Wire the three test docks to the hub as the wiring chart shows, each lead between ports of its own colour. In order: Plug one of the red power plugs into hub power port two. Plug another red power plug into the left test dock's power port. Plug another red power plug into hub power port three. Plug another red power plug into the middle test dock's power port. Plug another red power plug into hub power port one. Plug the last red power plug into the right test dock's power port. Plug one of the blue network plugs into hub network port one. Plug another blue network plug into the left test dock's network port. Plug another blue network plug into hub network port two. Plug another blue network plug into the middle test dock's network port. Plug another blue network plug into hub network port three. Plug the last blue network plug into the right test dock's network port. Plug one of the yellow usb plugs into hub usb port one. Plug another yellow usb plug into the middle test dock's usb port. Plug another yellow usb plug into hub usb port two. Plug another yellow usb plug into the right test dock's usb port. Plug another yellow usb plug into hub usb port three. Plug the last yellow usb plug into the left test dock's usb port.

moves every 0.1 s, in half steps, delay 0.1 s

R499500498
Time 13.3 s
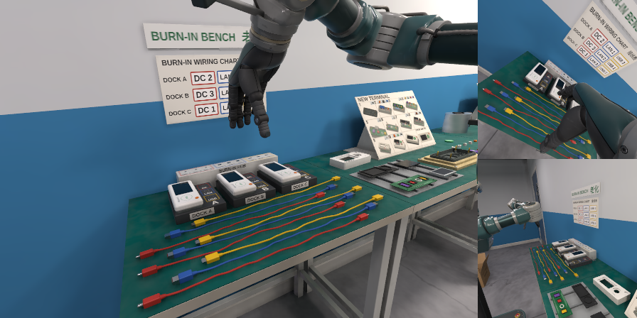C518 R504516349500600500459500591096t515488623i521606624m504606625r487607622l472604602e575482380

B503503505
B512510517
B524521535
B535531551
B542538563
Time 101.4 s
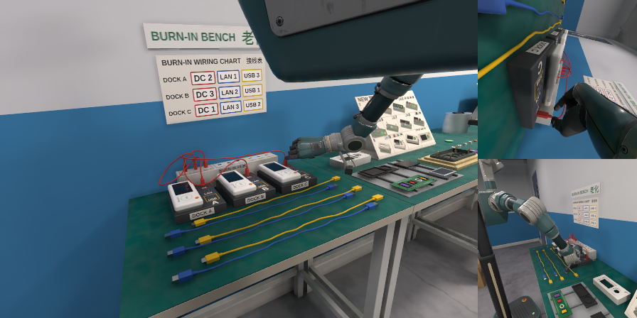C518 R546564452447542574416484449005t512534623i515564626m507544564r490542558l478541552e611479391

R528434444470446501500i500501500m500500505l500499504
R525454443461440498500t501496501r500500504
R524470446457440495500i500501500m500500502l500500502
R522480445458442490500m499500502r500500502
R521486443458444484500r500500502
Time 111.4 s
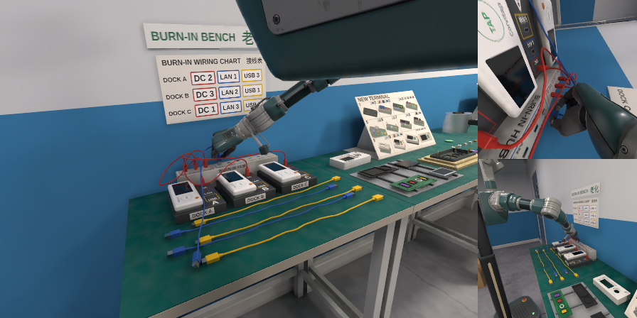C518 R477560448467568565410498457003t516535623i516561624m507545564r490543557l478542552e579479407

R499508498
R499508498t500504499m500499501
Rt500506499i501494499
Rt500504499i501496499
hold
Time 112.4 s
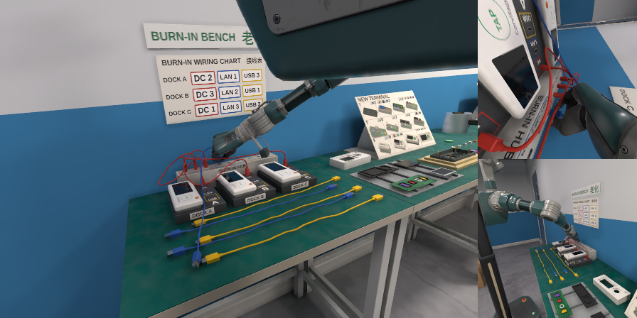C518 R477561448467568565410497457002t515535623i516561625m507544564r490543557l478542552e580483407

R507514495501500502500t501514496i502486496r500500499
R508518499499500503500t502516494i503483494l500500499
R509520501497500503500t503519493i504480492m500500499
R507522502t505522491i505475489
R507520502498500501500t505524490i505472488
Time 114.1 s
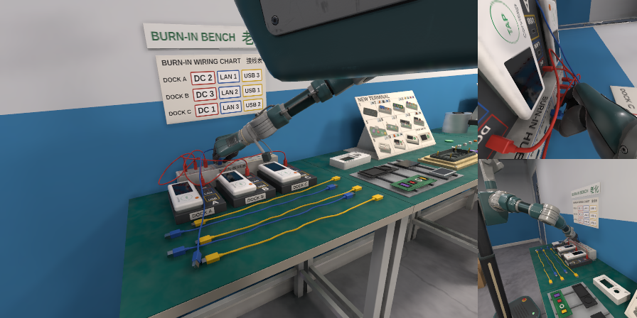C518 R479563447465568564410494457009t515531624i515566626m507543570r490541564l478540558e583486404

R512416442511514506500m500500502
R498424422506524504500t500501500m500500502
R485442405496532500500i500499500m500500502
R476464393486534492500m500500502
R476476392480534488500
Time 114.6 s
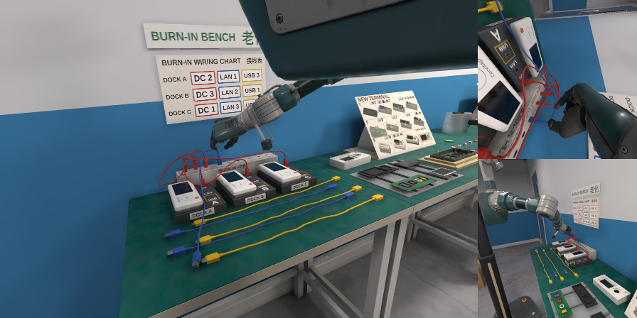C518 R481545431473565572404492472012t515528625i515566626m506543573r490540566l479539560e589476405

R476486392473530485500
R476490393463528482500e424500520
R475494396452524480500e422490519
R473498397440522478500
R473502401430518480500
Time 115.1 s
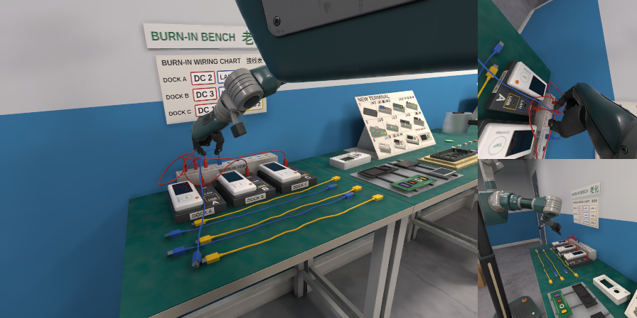C518 R475543403500584554400502498011t515528625i515565626m506543574r490540566l479539560e572477410

R474506405424518480500
R478516410416516481500
R480528414413516484500
R481548424411516487500
R485568428416514487500
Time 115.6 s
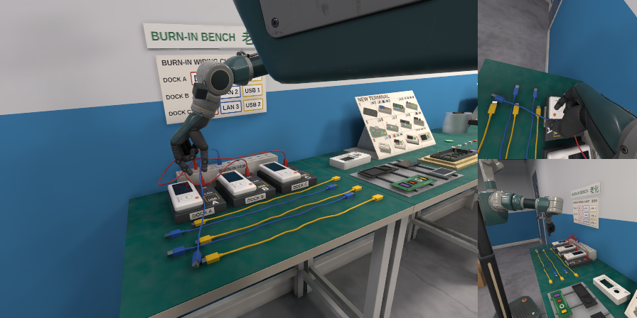C518 R470546377520597488402521505011t515528625i515565626m506543574r490540566l479539560e560478411

R490582435425512490500
R495586438440510493500
R505580445461506498500e492566473
R512568453478500500500
R512552465
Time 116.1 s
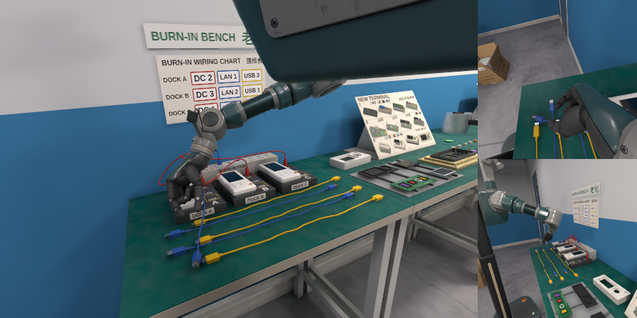C518 R468564359524572435405530498011t515528625i515565626m506543574r490540566l479539560e556496405

R510538475
R505520485
hold
hold
hold
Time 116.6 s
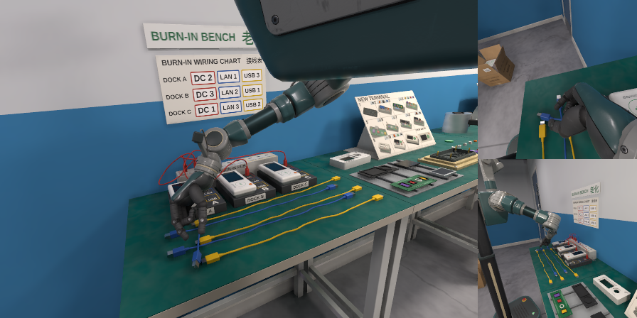C518 R470573354524570433404529496011t515528625i515565626m506543574r490540566l479539560e556501403

R502510484497500499500
R506520472495500498500
R508528465
R508526469498500501500
R508526476
R506524483
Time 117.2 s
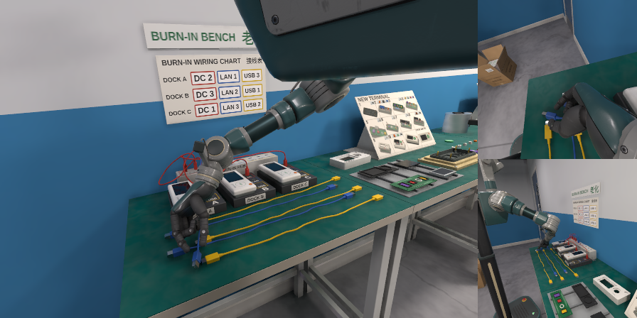C518 R471577348525568431405530495011t515528625i515565626m506543574r490540566l479539560e555504401

R503516490
hold
hold
Rm500501501
hold
Rt500506500i500495500
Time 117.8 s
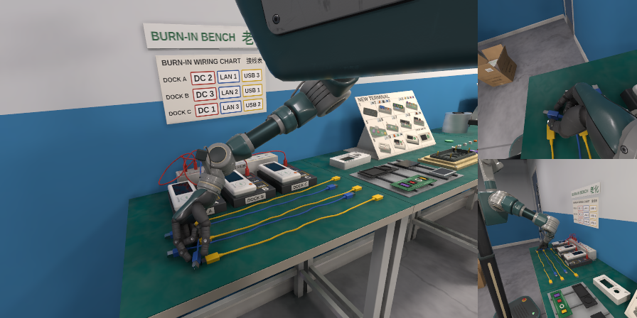C518 R472581346524568431404529495011t515528625i515565626m506543574r490540566l479539559e555506400

hold
Rt500506500i501494500
Rt500505500i501494500
Rt500505500i501494500
Rt500505498i500495498m500501500
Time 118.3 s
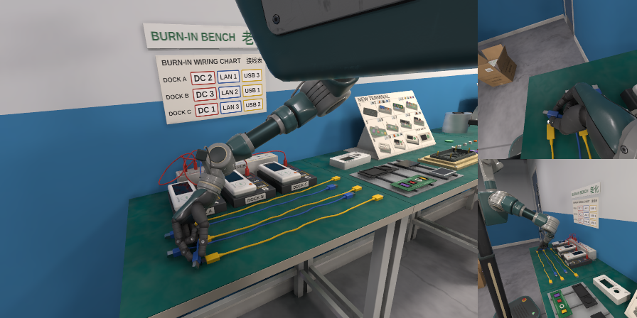C518 R472581346524568431404529495002t515534625i516560626m506543574r490540566l479539559e555506400

Rt500511497i501489497m500501498r500500498l500501498
Rt501515495i502484495m500500497r500500497l500500497
Rm500500497
Rm500500497r500500497l501500497
Rm500500497r500500497
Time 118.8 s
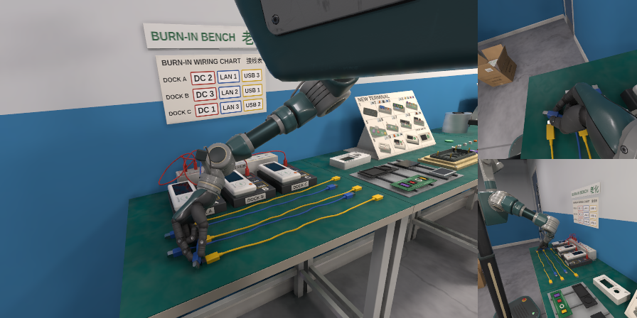C518 R472581346524568431404529495000t515535625i516558626m506543571r490540563l479539557e555506400

Rm500500497l501501498
Rm500500497r500501497l500500498
hold
Rm500500497r500501497l500500498
hold
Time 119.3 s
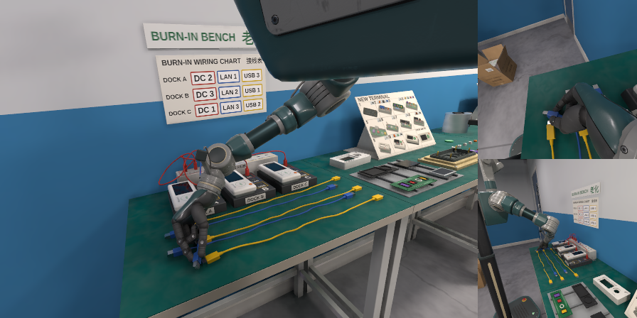C518 R472581346524568431405530495001t515535625i516558626m506544567r490541559l479540554e555506400

Rt501513496i502487495m500500497r500501498l500501498
Rt501511497i502489496m500501498
Rt501510497i502491497m500501499r500501499l500501500
Rt500509498i501492498m500500501r500501501
Rm500500503r500500502l500500502
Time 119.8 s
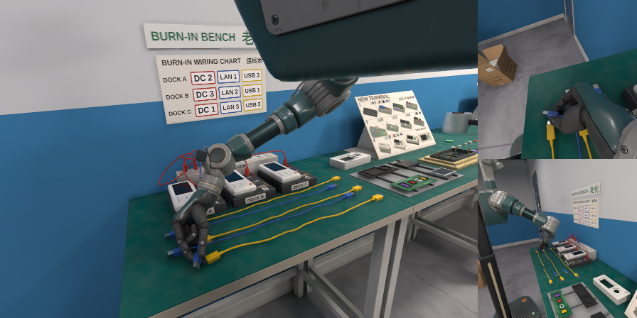C518 R472581346525568431405530495001t515535625i516558626m507545563r490542557l478541551e555506400

hold
Rm500500502
Ri502490497
Rt501511497i502489497
Rt501512496i502488496m500500499
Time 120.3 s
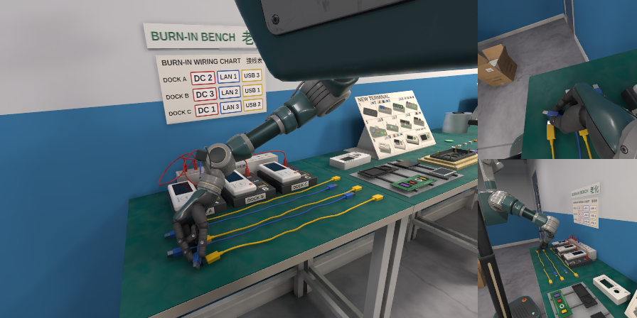C518 R472581346525568431405530495001t515535625i516559627m507544566r490542559l478541553e555506400

Rt501513496i502487496r500500499l500501499
Rm500501498r499501498l500501498
Rt501510497i501490497
Rt501509497i501491497m500500499l501500500
Rm500499501r500499501
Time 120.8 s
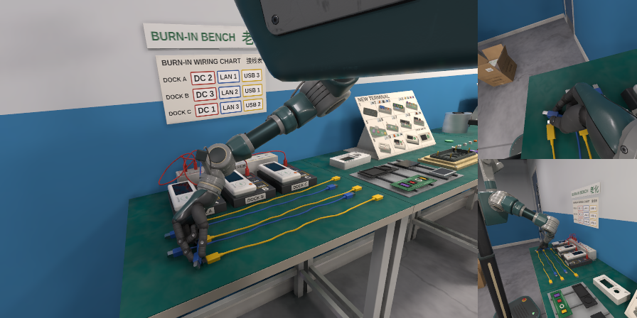C518 R472581346525568431405530495001t515535625i516558627m507545564r490543557l478542552e555506400

Rm500499502l501499502
Rr500499502
R502486499t501511497i501490497
R505468502t501512497i502489497
R522442507502496499500t501510497i501490497r500501499l500500499e522460524
R543422511506490498500t501510497i502490497
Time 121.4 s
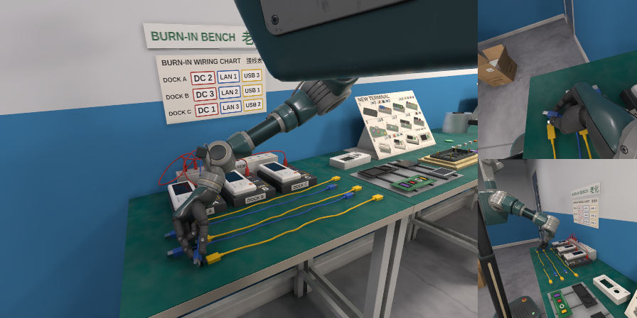C518 R473578347525568431405530495001t514535625i516558627m507544566r490542559l479541554e556505401

R564420521517488500500
R579434528529492502500t501512497i502488496m500500499
R587450531536494504500t502513497i502487496r500500499
R585460532537496503500t502515496i502486495m500501498l500501499
R574464536537498503500t502516495i502485495m500501498r500501498
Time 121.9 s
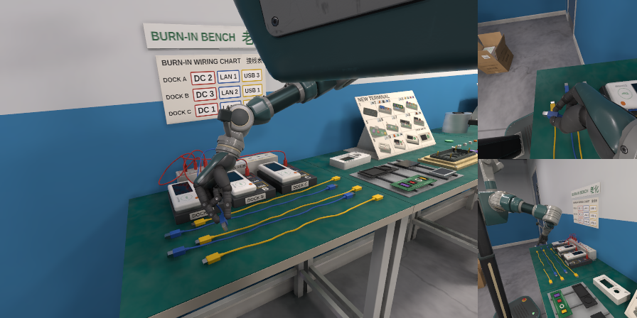C518 R489562353528579446405530494001t514535625i516558626m507544565r490542558l478541553e572488407

R564464538537502503500t502517494i502483494l500501499
R545460545537506503500m500500499
R524458551538510505500m500500499
R495456560540514504500
R468458568542518503500
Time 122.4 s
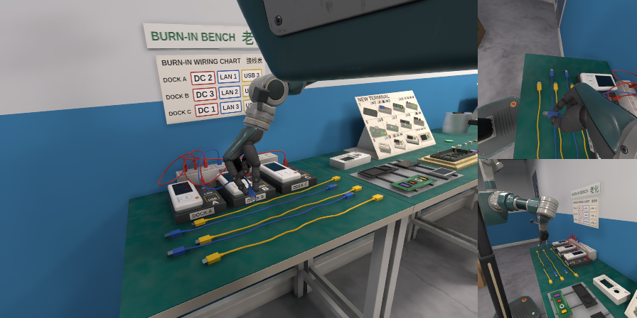C518 R503552366524594474404526507001t514536625i516558627m507545563r490543556l478542551e589477405

R448462576544522503500e459494516
R437470582546526502500e441500520
R434480585549530498500e422510521
R430490587552534495500e403518520
R428502587555538492500
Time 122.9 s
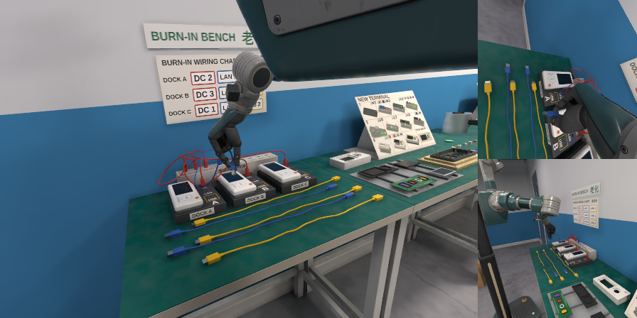C518 R491544388520598507408517536001t514536625i516558627m507545563r490543556l478542551e579477408

R425512589555542487500
R427530584556546483500
R431548578554548479500e347544475
R446562559546544480500e364546462
R463568538535538486500e393550455
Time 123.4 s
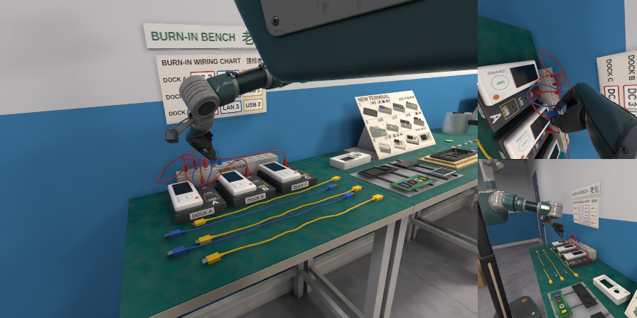C518 R474548412541583538430501571001t514536625i516558627m507545563r490543556l478542551e545486408

R483568517525530493500e428550457
R495562504516522496500e452546463
R499550496507514497500t502516495i503484494e470534473
R500542494504506499500t502512497i502488496e482524481
R500526496t502509498i502490497m500500501
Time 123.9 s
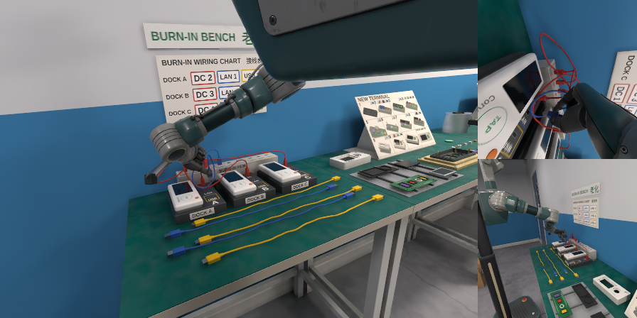C518 R469563417557571541450490586001t514536625i516558627m507545563r490543556l478542551e527496399

R501512497m500499502r500499501l501499501
R499502498t501510497
Rm500499502r500499502
hold
hold
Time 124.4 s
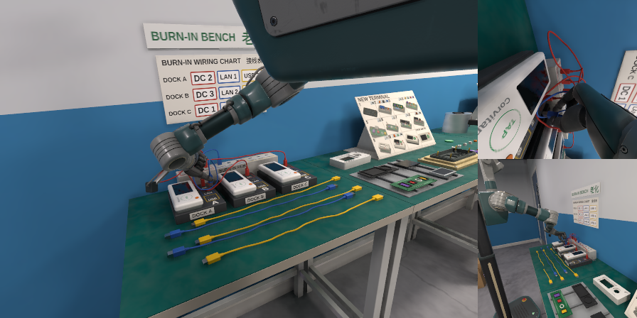C518 R470567417557571542450490586001t514535625i516558627m507544565r490542558l478541552e526498397

R496504495499508498500
R492508495499514498500
R487510494499518496500
R488508496499516496500
R489504494499510498500
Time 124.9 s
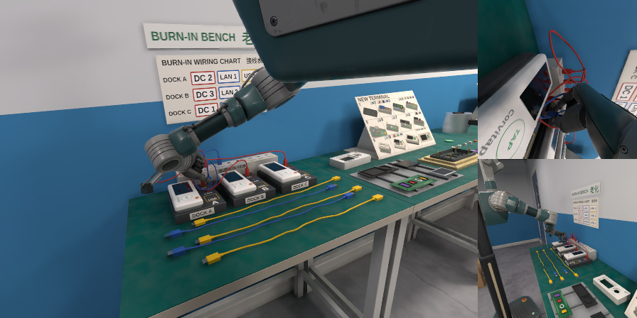C518 R468568417561570536457491590001t514535625i516558627m507544566r490542558l478541552e522500395

R489502489500504500500
R494500483
R497498482
R504498481
R506498483
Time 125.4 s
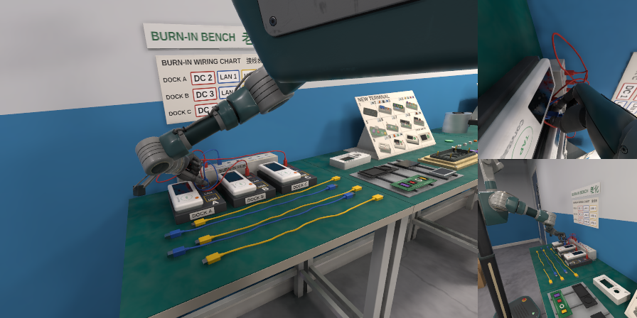C518 R466569414563570533461492592001t514535625i516558627m507544566r490542558l478541552e519501392

R506498487
hold
R499498503
R497496508
R496496506
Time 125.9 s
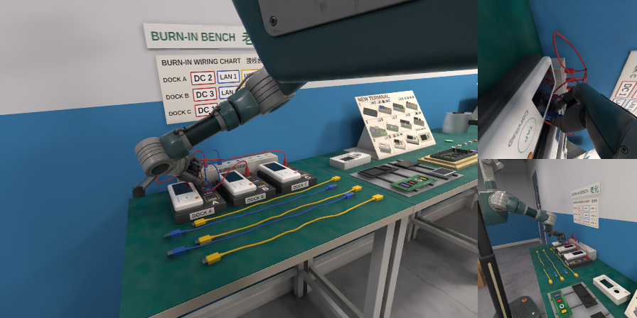C518 R467569412563570533461492592001t514535625i516558627m507544566r490542558l478541552e520502392

hold
hold
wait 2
R501500491501504502500
R501500485503506503500
R500500477503504503500
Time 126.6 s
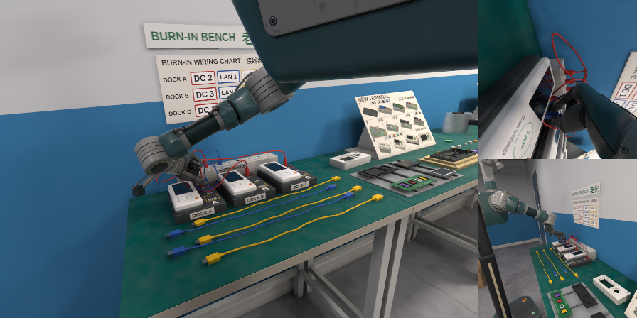C518 R466569413563570533462492592001t514535625i516558627m507544566r490542558l478541552e519501392

R499498475
R498498473
R498500477
R498500490t503510497l500500501
R500500506
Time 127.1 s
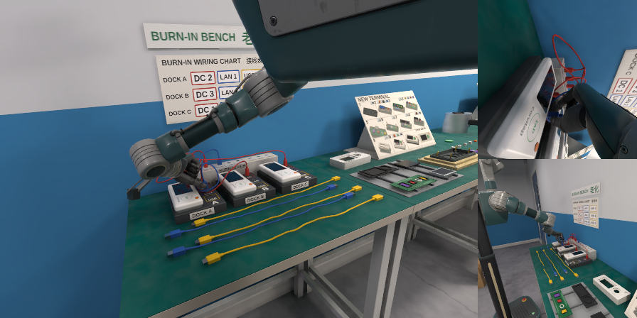C518 R466569407563571532464490593000t513536625i516558627m507544566r490542558l478541552e518503390

R503498518
R502498521t501508498
R501496519
R499498515
R500500511
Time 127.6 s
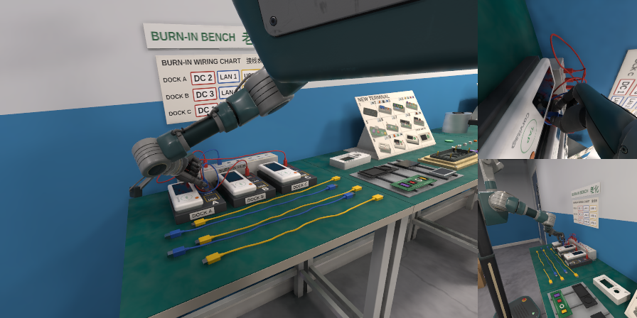C518 R466568411563571532464490593000t514536625i516557626m507544566r490542559l478541553e519502391

hold
hold
R501498497
hold
hold
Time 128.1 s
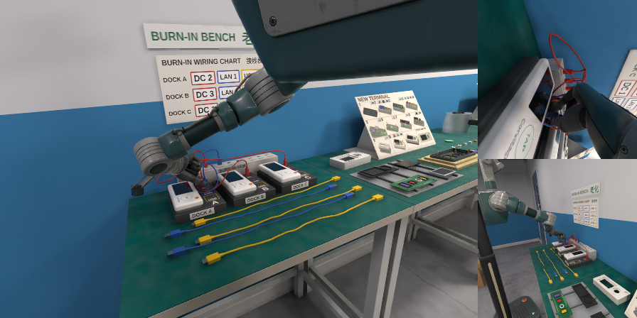C518 R466569413563571532464490593000t514537625i516557626m507544566r490542559l478541553e519502391

hold
hold
hold
hold
hold
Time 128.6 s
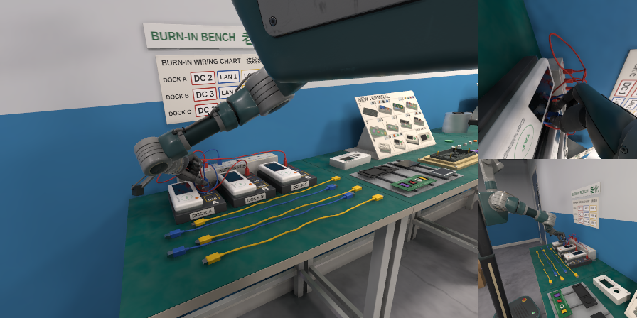C518 R466569413563571532464490593000t514537625i516557626m507544566r490542559l478541553e519502391

hold
hold
hold
hold
hold
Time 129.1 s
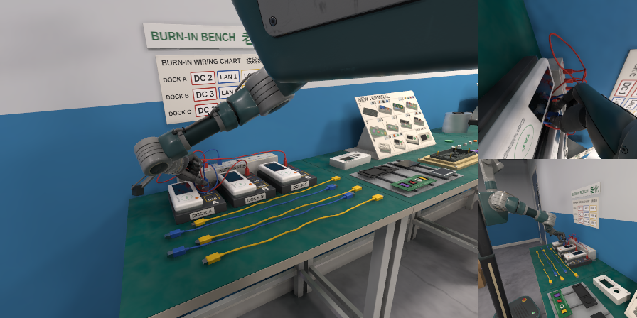C518 R466569413563571532464490593000t514537625i516557626m507544566r490542559l478541553e519502391

hold
hold
hold
hold
hold
hold
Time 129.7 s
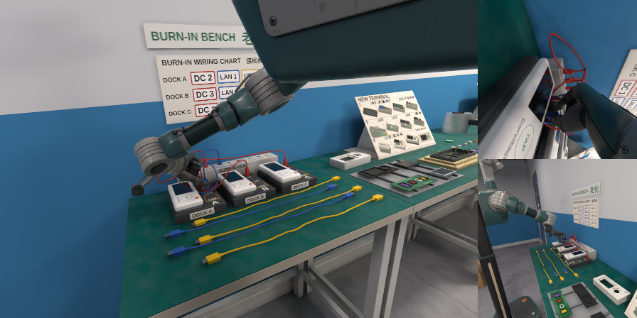C518 R466569413563571532464490593000t514537625i516557626m507544566r490542559l478541553e519502391

hold
hold
hold
hold
hold
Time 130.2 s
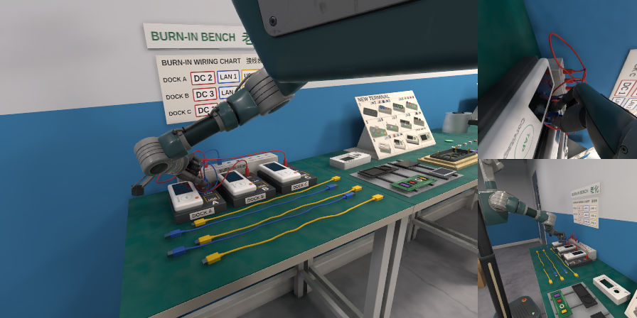C518 R466569413563571532464490593000t514537625i516557626m507544566r490542559l478541553e519502391

hold
hold
hold
hold
hold
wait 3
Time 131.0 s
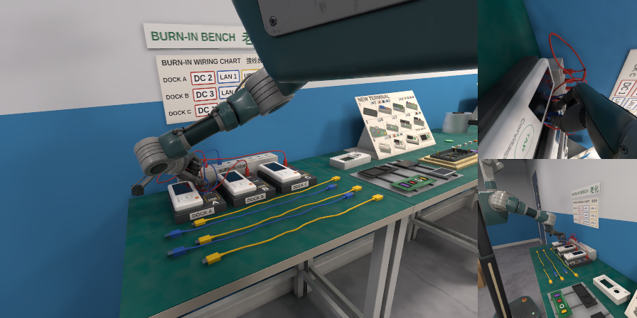C518 R466569413563571532464490593000t514537625i516557626m507544566r490542559l478541553e519502391

hold
hold
hold
hold
hold
hold
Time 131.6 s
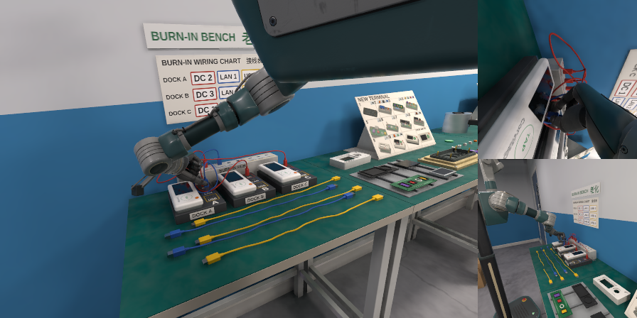C518 R466569413563571532464490593000t514537625i516557626m507544566r490542559l478541553e519502391

hold
hold
hold
hold
R501500497504496500500
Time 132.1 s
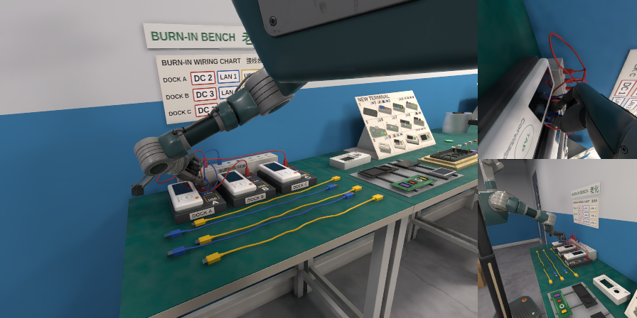C518 R466569413563571532464490593000t514537625i516557626m507544566r490542559l478541553e519502391

R500502496507494502500e501496502
R500506496505494502500
R499506498
R499508498
R499508498
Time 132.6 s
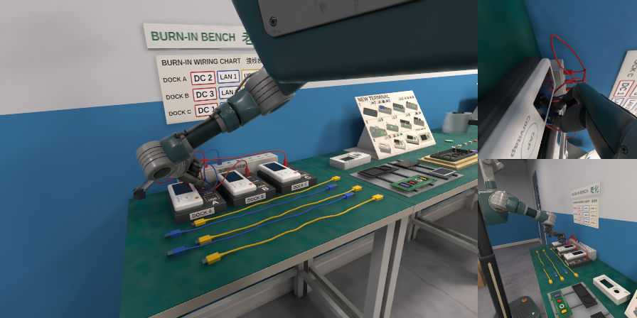C518 R466570413561570537461487591000t514537625i516557626m507544566r490542559l478541553e519502392

R500508496502500499500
R501506497t502510497i501490497
Rt502511497i501488496m500501499r500500499l501500499
Rt503512496i502486495m500501498r500501498
R501502497t503514496i502485495l500501498
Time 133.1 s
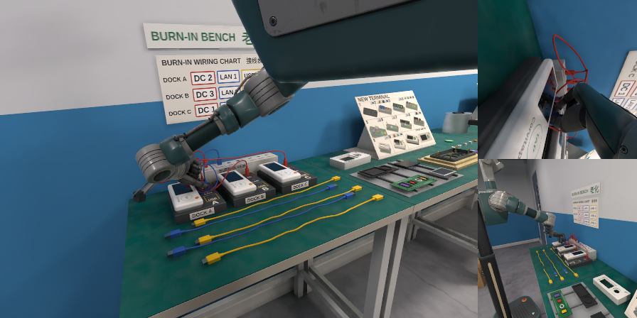C518 R466571413561570537461486591000t513536625i516558626m507544565r490542558l478541553e519503391

Rt504515495i503484494m500500498
R501500497501500502500t504517494i503483493r500500499
R503500497498500505500t504518494i503482493
R506500498495500510500
R506500498494500513500
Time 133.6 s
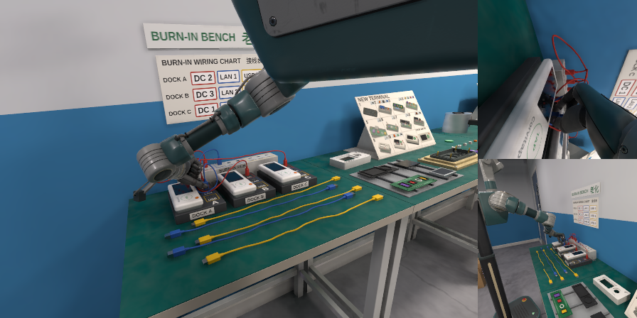C518 R466571413559572537461486591000t512536625i516558626m507545563r490543556l478542551e519503391

R506500498494500513500
R504500499497500508500
hold
hold
R501508497t505521492i504479491
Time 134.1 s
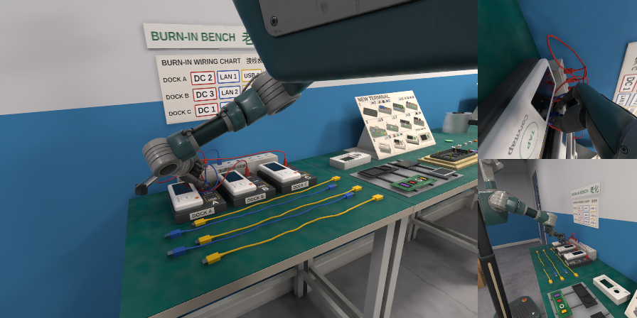C518 R466571413554577534462486591000t512536625i516558626m507545563r490543556l478542551e523503394

R500512496501500502500t506531486i506469485m500500501
R502518493t507535484i507466482
R503522492503500501500i507465481m499500500
R504524494503500501500i507465482m500500499
R506524493503500501500
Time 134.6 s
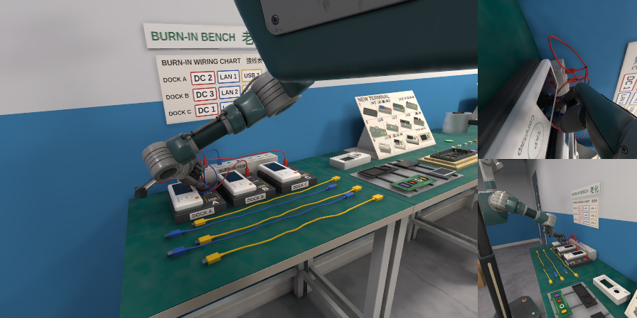C518 R466573412553577536462483591000t510538624i516558626m506545564r490543556l478542551e523504392

R508522493
hold
hold
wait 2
R507508497t511528487i507466483m500500501
R507498497t509513495i504480492m500498503r500500503l500499501
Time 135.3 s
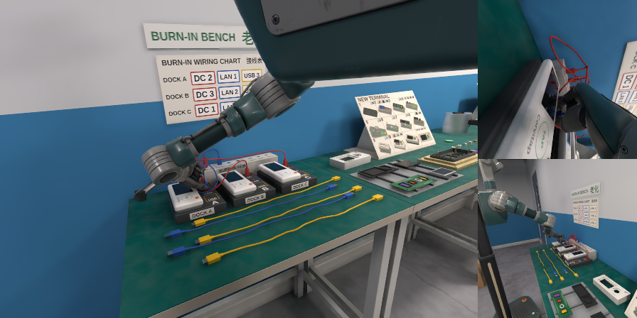C518 R466574412552577537463481591000t507540623i515560627m507545563r490543556l478542551e522505391

R505494496t508496500i501497497m500500506r500499504l500499504
R502494493t506490501i499504499m500499506r500498508l501498505
R499492492t506490501i499505499m499500506
R497490493t503492501i499504499m499500502
R498492494t501498500i499501499m500500502r500500502l500500502
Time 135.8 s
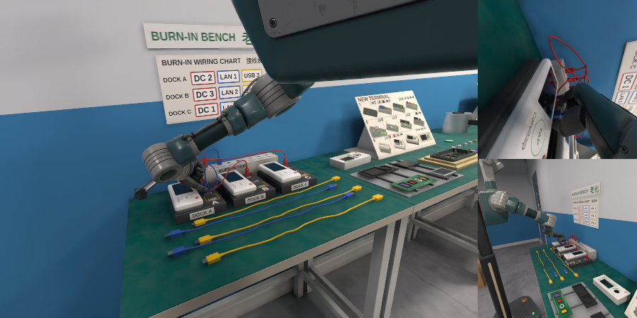C518 R466572411553577536462483591009t515530624i516564626m506543571r490541564l479540556e523504392

R499496496t499500500m500500502r500500502
Rt499501500i500499500l500500502
Rm500500502l500500502
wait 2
R503496501491498505500e511488513
R504494505482496509500
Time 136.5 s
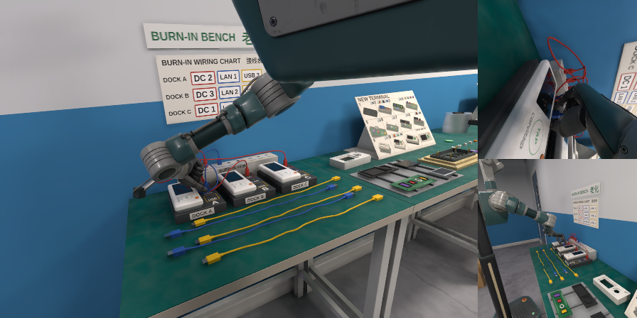C518 R466572411553577536462483591009t515529625i515565625m506543574r490541566l478540559e523504392

R508490510473494513500
R509492512471492513500
R511496511476494511500t500504499i500498500r500500499
R508502505484496508500t500501500i500499500
R504502500t500504499i500498499
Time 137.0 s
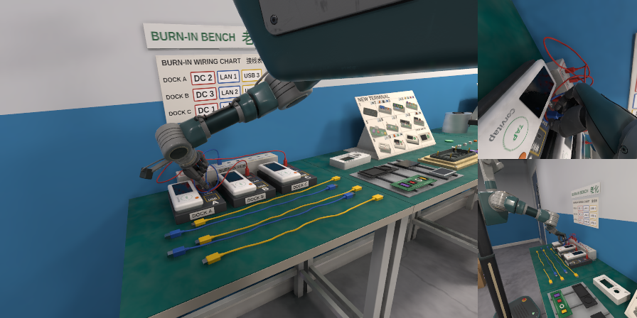C518 R467571413543587522459497591008t515530624i515564625m506543574r490541566l478540559e533500399

Rt500498500i499500500r500500501
R499500498
Rt500501501i500501501
Rt500504500i501497500
Ri501496500
Rt500505500i500495500
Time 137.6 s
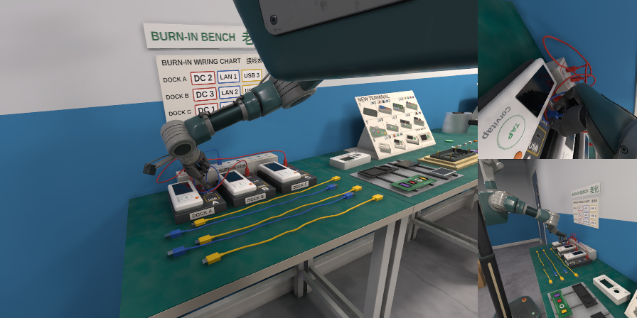C518 R468571414542589519458500591006t515532625i516563625m506543574r490540566l478540559e535500400

Rt500499500i500496500
Ri500495500
Rt501512496i502489496m500500499r500500499l501500499
Rt502524492i504479491m500500497r500500497l501500498
Rt504532486i506471485l501500497
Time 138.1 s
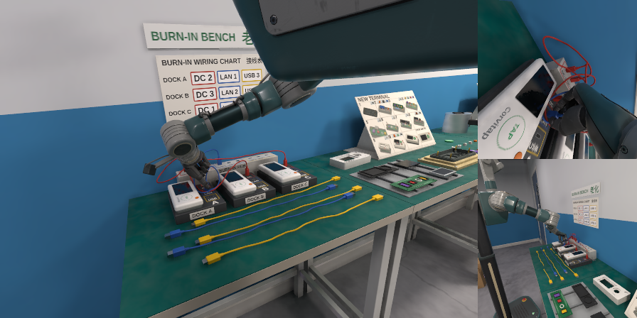C518 R468571414542589519458500591002t515534624i516558626m506543574r490540566l478540559e535500400

Rt503531486m500500497r500500497
R499502496m500500497r500500497l500500498
R500508496501500502500m500500497r500500497l500500498
R502514493503500501500m500500497r500500497l500501498
R502520493503500501500
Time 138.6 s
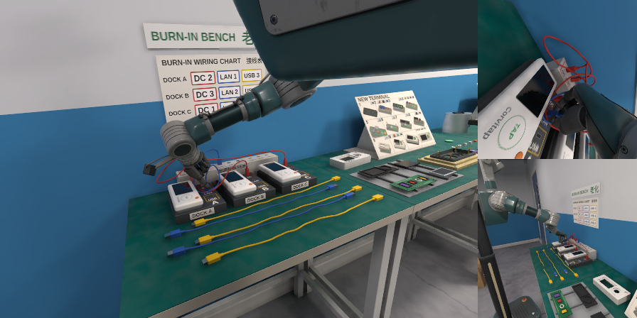C518 R468571414541589520458499591000t514536624i516557625m507544569r490540561l479540555e535500400

R503524492504500500500t505530486m500500497r500501497l500501498
R504522494503500501500
hold
Rm500501498r499501498l500501498
R505518496
